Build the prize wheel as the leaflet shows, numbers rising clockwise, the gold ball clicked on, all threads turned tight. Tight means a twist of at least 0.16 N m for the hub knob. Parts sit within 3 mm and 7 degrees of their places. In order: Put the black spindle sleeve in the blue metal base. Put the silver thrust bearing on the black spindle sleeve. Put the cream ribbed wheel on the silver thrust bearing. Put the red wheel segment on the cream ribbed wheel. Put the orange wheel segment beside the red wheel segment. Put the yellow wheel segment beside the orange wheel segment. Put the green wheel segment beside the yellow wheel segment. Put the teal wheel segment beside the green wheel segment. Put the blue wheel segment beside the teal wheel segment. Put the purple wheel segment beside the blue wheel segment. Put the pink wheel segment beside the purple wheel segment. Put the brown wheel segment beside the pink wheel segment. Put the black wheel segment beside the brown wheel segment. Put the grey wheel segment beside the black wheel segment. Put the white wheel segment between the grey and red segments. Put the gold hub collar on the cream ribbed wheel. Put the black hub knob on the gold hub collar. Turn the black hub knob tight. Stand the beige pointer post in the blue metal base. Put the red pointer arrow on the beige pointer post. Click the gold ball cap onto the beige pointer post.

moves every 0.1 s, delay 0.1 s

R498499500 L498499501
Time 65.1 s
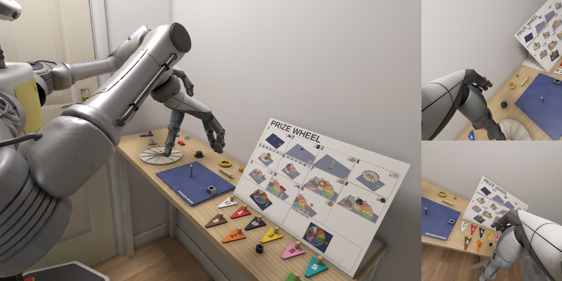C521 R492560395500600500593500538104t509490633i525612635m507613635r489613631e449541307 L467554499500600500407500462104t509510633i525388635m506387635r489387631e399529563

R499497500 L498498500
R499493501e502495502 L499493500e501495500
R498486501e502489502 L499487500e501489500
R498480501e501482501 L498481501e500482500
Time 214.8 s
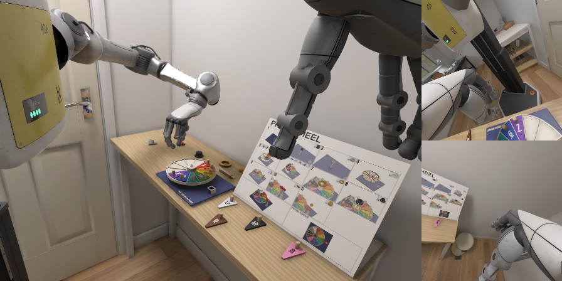C521 R533517308500600500598500517104t509490633i525612635m507613635r489613631e472498231 L474583455490599490563515577017t516466634i526434635m506433635r489457571e428522520

L526490463485484498500e508509496
L534486458482480498500e510513494
L542482456480475499500e509515494
L550478457478470502500e510518492
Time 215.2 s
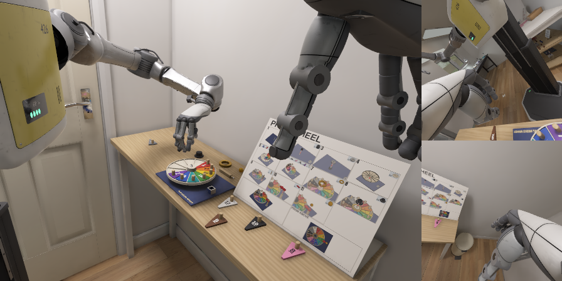C521 R533517308500600500598500517104t509490633i525612635m507613635r489613631e472499231 L488577435497593463538535585017t516466634i526434635m506433635r489457571e432527518

L558476461476466505500e510519491
L566477469475462508500e511520490
L572481479476459513500e511521489
L575489490477457518500e511523487
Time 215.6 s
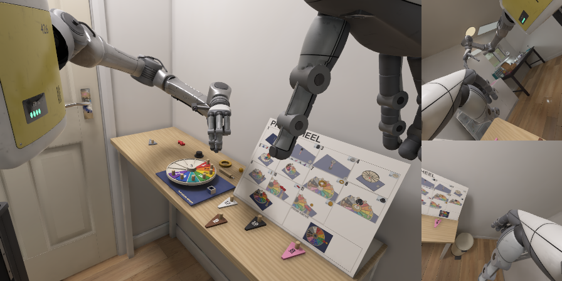C521 R532517308500600500598500517104t509490633i525612635m507613635r489613631e472498231 L511568421509579439495561579017t516466634i526434635m506433635r489457571e436532515

L574501501479457522500e511524486
L570515509482457526500e511524485
L565525512487460526500e516522483
L559528507495466521500e523517480
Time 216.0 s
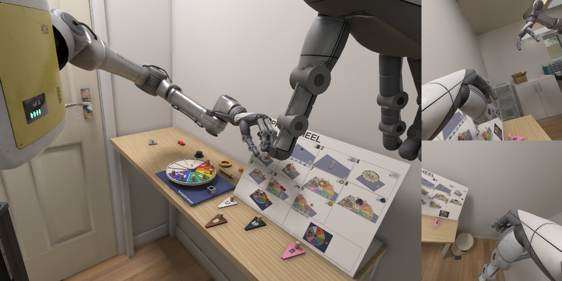C521 R533517308500600500598500517104t509490633i525612635m507613635r489613631e472499231 L542570420522567430434564540017t516466634i526434635m506433635r489457571e441540509

L551524497505474516500e531511478
L541518485515484512500e539503475
L530512475523494510500e543496473
L517508467526503509500e544490472
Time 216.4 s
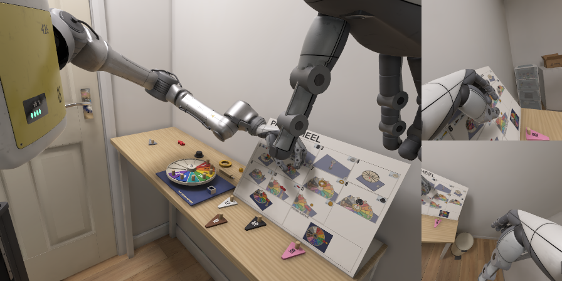C521 R533517308500600500598500517104t509490633i525612635m507613635r489613631e472498231 L563580417526579445413544522017t516466634i526434635m506433635r489457571e453543500

L504504464527511509500e543485473
L495500465526516508500e539483474
L489496468524518507500e534482476
L486495473520518506500e529482478
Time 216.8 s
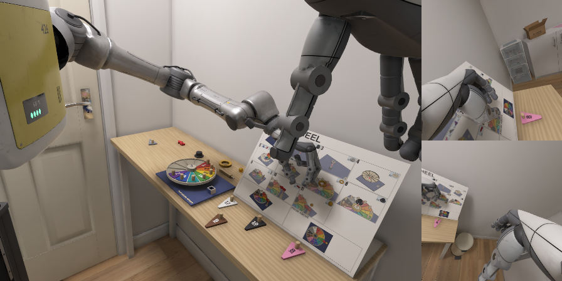C521 R533517308500600500598500517104t509490633i525612635m507613635r489613631e472498231 L563583402509597479418519553017t516466634i526434635m506433635r489457571e472536487

L485494478516517506500e524484481
L485494483513515505500e519486484
L488495488510512503500e514491487
L492496493506508502500
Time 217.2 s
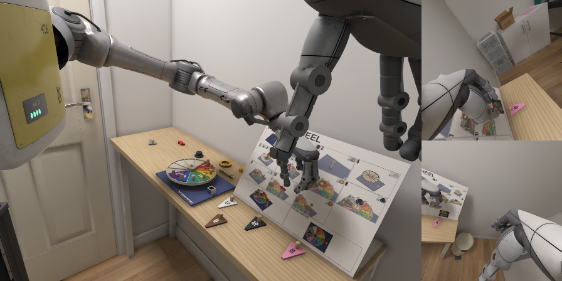C521 R533517308500600500598500517104t509490633i525612635m507613635r489613631e472498231 L557581396501600496429504571017t516466634i526434635m506433635r489457571e478531481

L495498497
hold
hold
L499499501500500500500
hold
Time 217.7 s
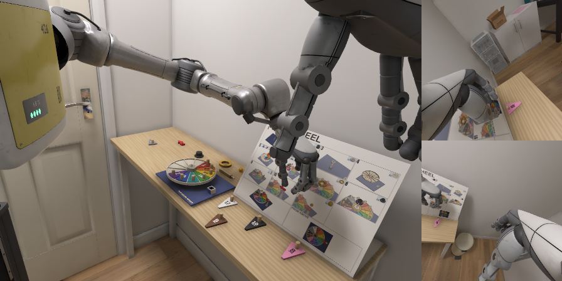C521 R533517308500600500598500517104t509490633i525612635m507613635r489613631e472498231 L555581395500600500433500574017t516466634i526434635m506433635r489457571e480530480

L500501500500501500500
L502510498499504500500
L506522495498510499500
L512540492497520498500
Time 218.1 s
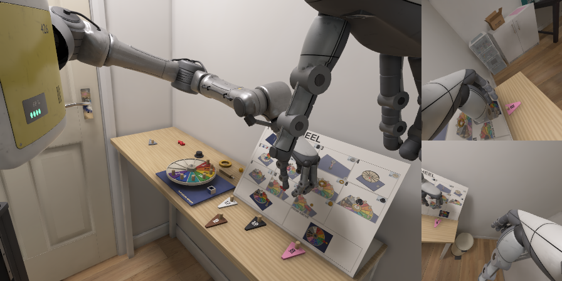C521 R532517308500600500598500517104t509490633i525612635m507613635r489613631e472498231 L556584394500600500436500577017t516466634i526434635m506433635r489457571e480530479

L516551490496528497500
L516550490495527497500
L513540492496521497500
L507526495498513498500
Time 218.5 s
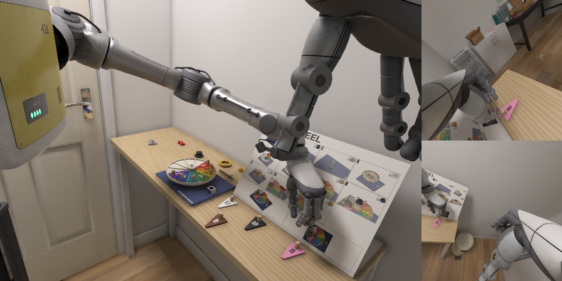C521 R533517308500600500598500517104t509490633i525612635m507613635r489613631e472498231 L563604389501600493467507594017t516466634i526434635m506433635r489457571e484536467

L503514497499507499500
hold
L499500501500501499500
hold
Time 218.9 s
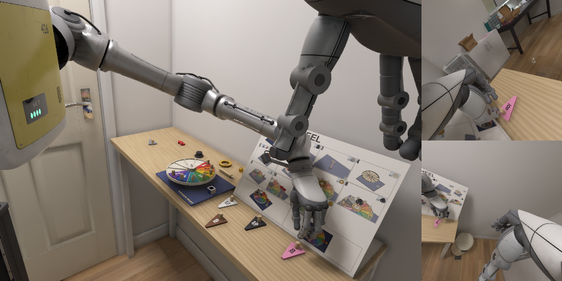C521 R532517308500600500598500517104t509490633i525612635m507613635r489613631e472498231 L565609387501600491476509597017t516466634i526434635m506433635r489457571e486540458

hold
hold
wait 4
L498499501
L497498501
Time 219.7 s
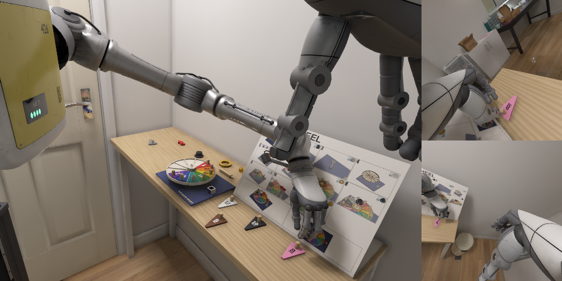C521 R533517308500600500598500517104t509490633i525612635m507613635r489613631e472498231 L565609388502600491476509597017t516466634i526434635m506433635r489457571e486540458

hold
hold
L499499501
hold
L499504501
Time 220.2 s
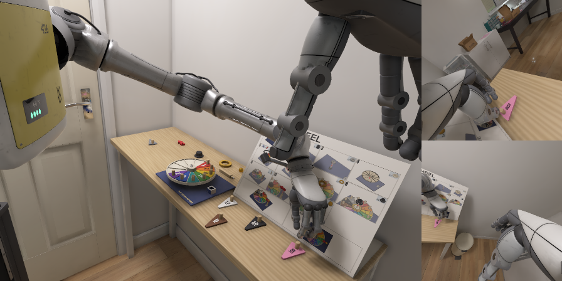C521 R533517308500600500598500517104t509490633i525612635m507613635r489613631e472498231 L565609388502600491476509597017t516466634i526434635m506433635r489457571e486540458

L499512501500499500500
L498519501
L498522500t500501500
L498519500t500498500i500503500m500503500
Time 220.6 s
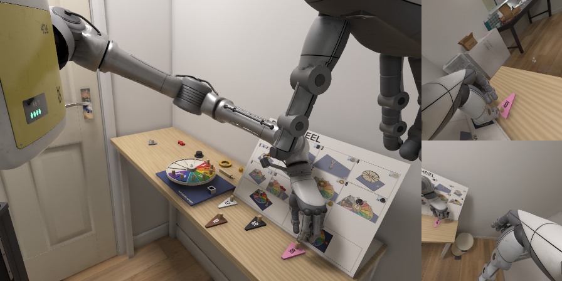C521 R533517308500600500598500517104t509490633i525612635m507613635r489613631e472498231 L565614388502600491475509597017t516466634i526434635m506433635r489457571e486542456

L498513500t501496500i500504500m500504500
L498506501i500504500m500504500
Lt500497500i500504500m500505500
L499499501t500497500i500504500m500504500
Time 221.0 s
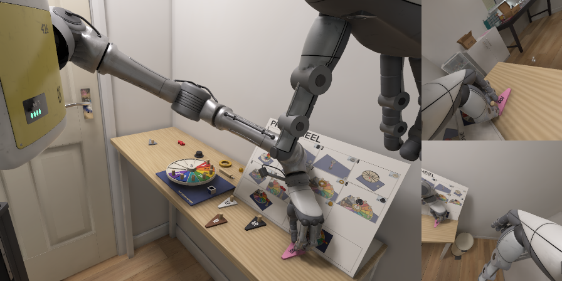C521 R533517308500600500598500517104t509490633i525612635m507613635r489613631e472498231 L565621388502600491475509597009t516463634i526438635m506437635r489457571e485545453

Li500505500m500505500
Lt500497500i499505500m500505500
Lt500499500i499501500m500500499
Lt500495499i499501499m500501499r500500499
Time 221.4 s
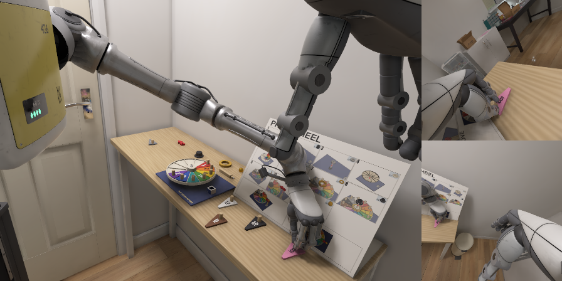C521 R533517308500600500598500517104t509490633i525612635m507613635r489613631e472498231 L565621388502600491475509596004t517462634i526441636m507441636r489457571e485545453

Lt501490497i499503498m500503498r500500497
Lt501489496i499505498m500505498e496512492
L498498500t501490497r500500497e492520487
Lt500490497i499507498m500506498r500500497e491522484
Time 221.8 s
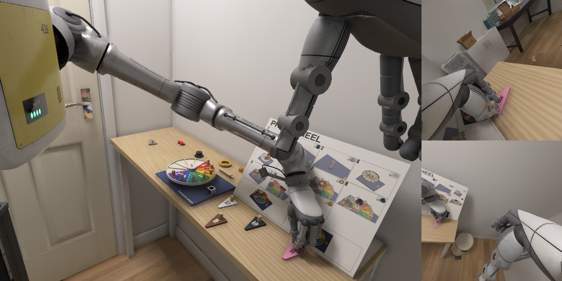C521 R533517308500600500598500517104t509490633i525612635m507613635r489613631e472498231 L565620388502600491475509597003t517460634i526441635m507441635r489456569e484547452

Lt500491497r500500497e493519483
L498499501t500490497r500500497e495515484
L498494501t500490497i498505498r500499497e499506492
L498486501501499499500t501490497r500499497e499503499
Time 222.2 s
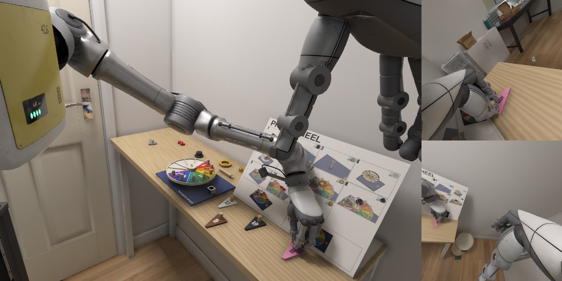C521 R533517308500600500598500517104t509490633i525612635m507613635r489613631e472498231 L565620388502600491475509597002t517460634i526442635m507441635r489456565e480556447

L497476501501496499500t501490496r500499497e495503507
L493465505500490499500t501489496r500499498e489507519
L482454512500482499500t500490497
L468455521501475499500t500490497r500498499
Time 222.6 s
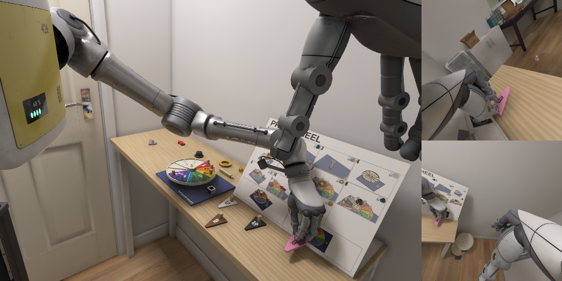C521 R533517308500600500598500517104t509490633i525612635m507613635r489613631e472498231 L564611389503600492469508595002t517460634i526442635m507441635r489455561e477558452

L455468529501469499500t500490497
L448484534501465499500t500490497e442537526
L446495536502463499500t500490497e439541512
L448499534502463500500t500490497
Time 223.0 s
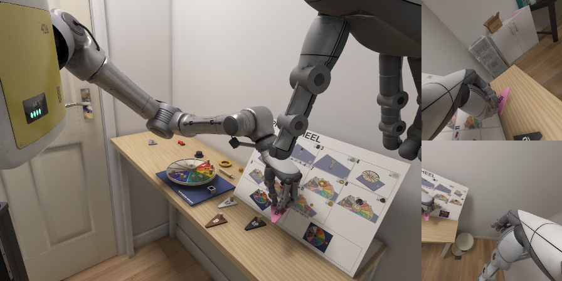C521 R532517308500600500598500517104t509490633i525612635m507613635r489613631e472498231 L546597403509600497428508569002t517460634i526442635m507441635r489453560e452574470

L450501533502463500500t500490497
L452501532503462501500t500490496
L453501531503462501500t500490496
L454501531503462501500t500490497
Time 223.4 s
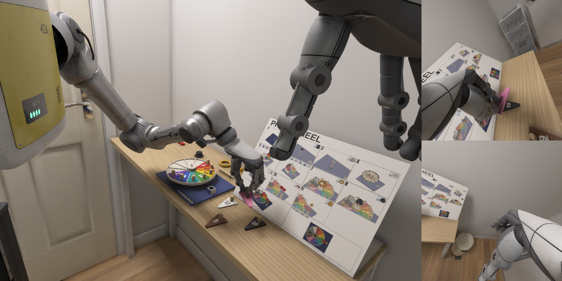C521 R533517308500600500598500517104t509490633i525612635m507613635r489613631e472498231 L527597417509600504403507523002t517460634i526442635m507441635r489453560e431586467

L454501531503463502500t500490497
L454501531503463503500t500490497m499505497
L454501531503462503500t500490497
L453501532503462503500t500490497
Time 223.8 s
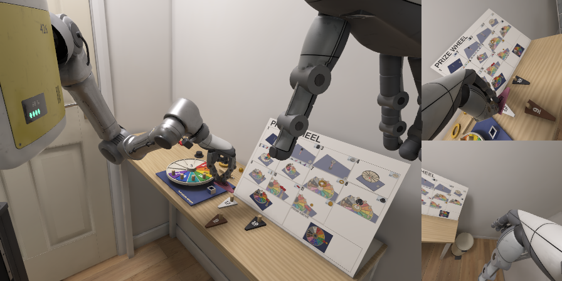C521 R532517308500600500598500517104t509490633i525612635m507613635r489613631e472499231 L511597430504599509403506476002t517460634i526442635m507442635r489453560e420592461

L452501534503462503500t500490497m500504498e479512467
L450500536503463503500t500490497e478513456
L448500537502463504500t500490497e477512441
L445502538501465504500t500490497e478508438
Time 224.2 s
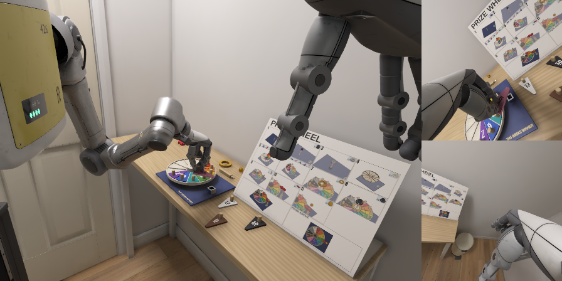C521 R533517308500600500598500517104t509490633i525612635m507613635r489613631e472499231 L492597445496599512429506430002t517460634i526442635m506442635r489453560e409597448

L444504538501468504500t500490497e479504450
L449507535502474504500t500490497e481502469
L462512527502482503500t500490497
L476515518501489502500t500490497
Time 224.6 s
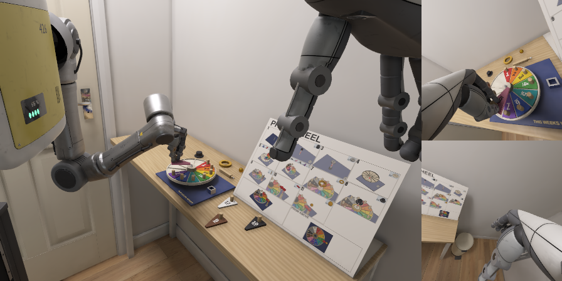C521 R532517307500600500598500517104t509490633i525612635m507613635r489613631e473499231 L470598461488599508467504406002t517460634i526442635m506442635r489453560e398600428

L489515508t499490497
L496512502t499490497
L499508499t499490497
L499504500t499490497
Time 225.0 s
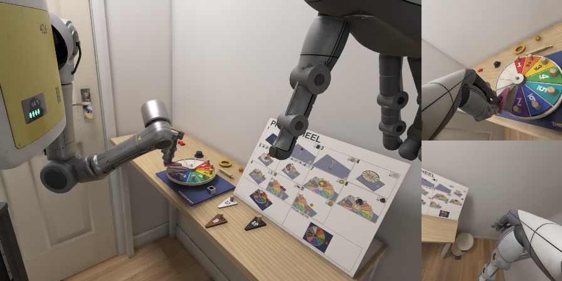C521 R533517308500600500598500517104t509490633i525612635m507613635r489613631e473499231 L464604466486599508476504403002t517460634i526442635m506442635r489453560e392600426

Lt499490496
Lt499490496
Lt499490497
Lt499490497
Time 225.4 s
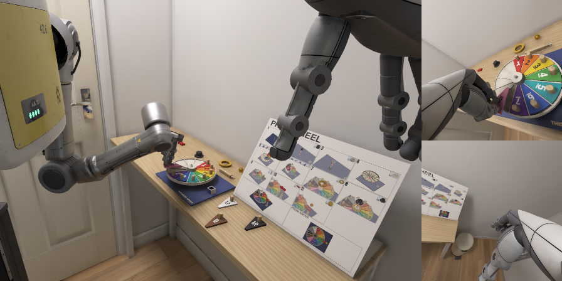C521 R533517308500600500598500517104t509490633i525612635m507613635r489613631e473499231 L464605466485599508476504403002t517460634i526442635m506442635r489453560e391599426

Lt499490497
Lt499490497i499504498
Lt499490497
Lt499490497
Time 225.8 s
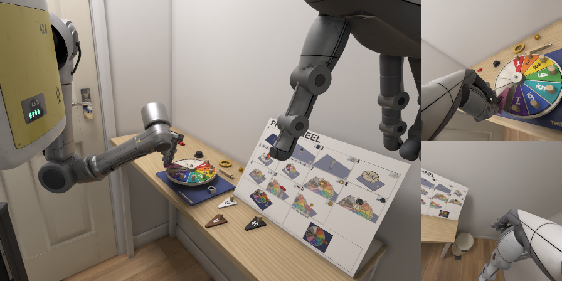C521 R533517308500600500598500517104t509490633i525612635m507613635r489613631e473499231 L464605466485599508476504403002t517460634i526442635m506442635r489453560e391599426

Lt499490497
Lt499490497i499505499
L499501500t498490497
Lt498491497
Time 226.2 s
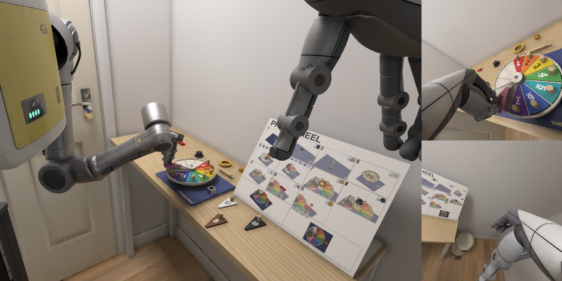C521 R533517308500600500598500517104t509490633i525612635m507613635r489613631e473499231 L464605466485599508476504403002t517459634i526441636m506441635r489453560e391599426

Lt498491497i499505498
Lt498490497
Lt498490497
L499500501t498490497
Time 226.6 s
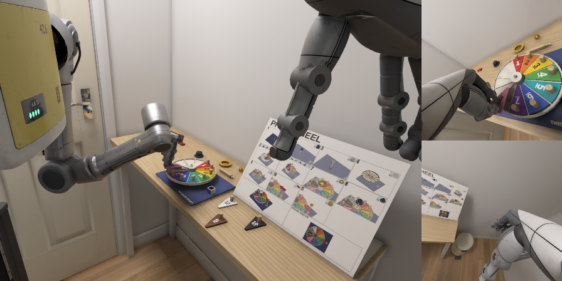C521 R533517308500600500598500517104t509490633i525612635m507613635r489613631e473499231 L464605466485599508476504403002t517460634i526442635m506441635r489453560e391599426

L500503502498503500500t498490497
L501507503496507501500t498490496
L501509503497507501500t498490496
L501508502t498491497
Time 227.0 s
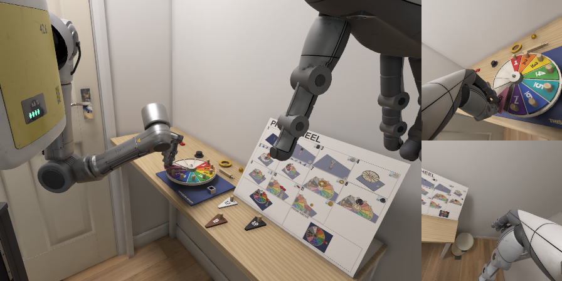C521 R533517308500600500598500517104t509490633i525612635m507613635r489613631e473499231 L465607466485599506472501404002t517460634i526442635m506441635r489453560e390599427

L503504502t498491497
L507501502t498491497
L508501503500500498500t498490497
L505502503501500496500t498490497
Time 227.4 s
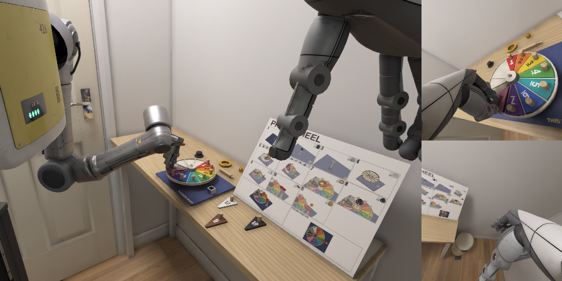C521 R532517308500600500598500517104t509490633i525612635m507613635r489613631e473499231 L467609467485599506469501405002t517460634i526442635m506441635r489453560e390599428

L499503501502500492500t498490497
L494505499502500488500t498491497i499503499m500504498e469496494
L494505499502500490500t499496499i500501500m500501500e472496496
L496502500501500495500t500501500i500499500m500499500e486498498
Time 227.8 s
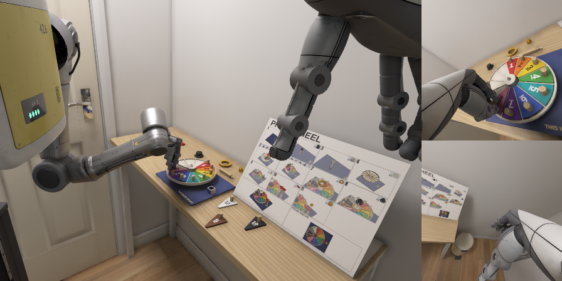C521 R532517308500600500598500517104t509490633i525612635m507613635r489613631e473499231 L468610467495600507469505405002t517460634i526442635m506442635r489453560e385599427

hold
L499500501t500501500i500499500m500499500
L499500501t500501500m500499500
Lt500502500i500498500m500497500
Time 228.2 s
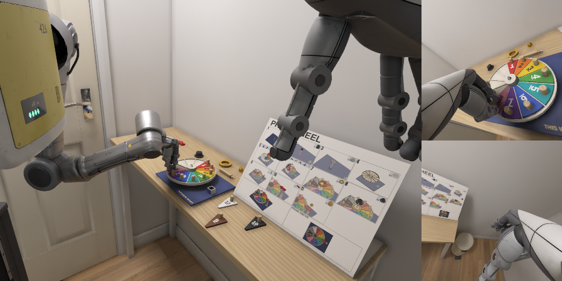C521 R533517308500600500598500517104t509490633i525612635m507613635r489613631e473499231 L468611467499600508469507405005t517462634i526441635m506440635r489453560e381598426

Lt499505500i500493500m500493500r500501502
Li499492500r500502505
Lt500502500i499495500r500501506
Lr500501506
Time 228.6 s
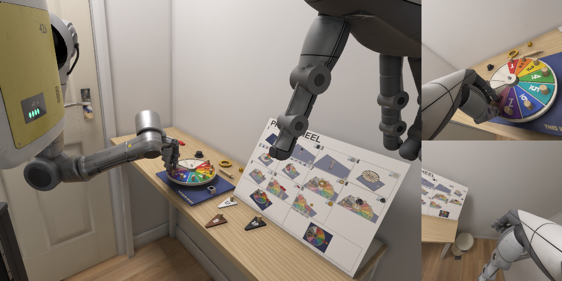C521 R532517308500600500598500517104t509490633i525612635m507613635r489613631e473499231 L467611467499600508469507405015t516466634i526435635m506434635r489454563e381598426

L499497501r500501505
L499492501r500502504
L500485500500502500500r500501503
L502479498500504500500
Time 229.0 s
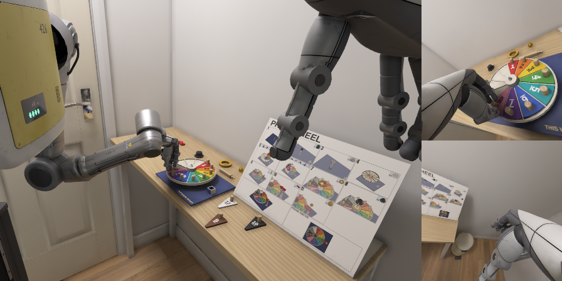C521 R533517308500600500598500517104t509490633i525612635m507613635r489613631e473499231 L467610467499600508469507405017t516466634i525433635m506433635r489456570e382598426

L510478489500514500500
L520480478500525499500e507501517
L525486473500532499500e502501523
L526493472499535499500e499499533
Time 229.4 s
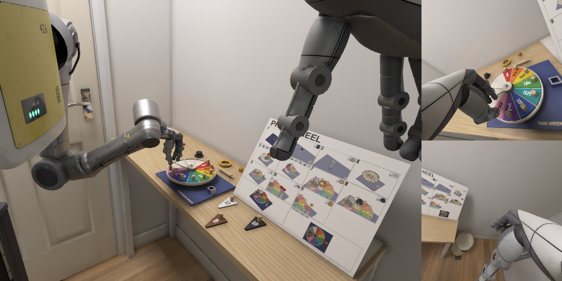C521 R533517308500600500598500517104t509490633i525612635m507613635r489613631e473499231 L472601462501600508452508413017t516466634i525433635m506433635r489456571e385599430

L525498474499537499500e497496539
L524499476499537499500e498494540
L522500477499537499500e501493539
L521500477498537499500e504492541
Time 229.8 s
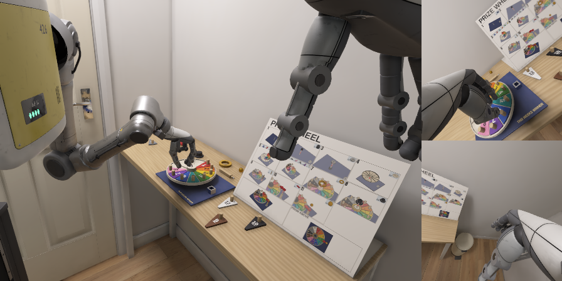C521 R533517308500600500598500517104t509490633i525612635m507613635r489613631e473499231 L482599450505600507415508448017t516466634i525433635m506433635r489456571e385598444

L520499478498537499500
L520499479498537499500
L521500479498537499500
L521500479498537500500
